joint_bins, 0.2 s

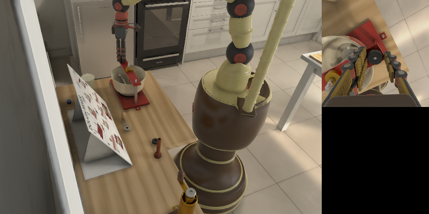R joints 6 14 26 87 0 53 -8, 615 -63 167, 0 -1 -100, 4 -100 1, 36. Torso joints 148. Base. Camera 344 1164 912, 3 -75 -66, -99 -10 7

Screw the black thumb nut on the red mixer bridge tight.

128 129 128 127 127 130 40 70 128 128 128 128
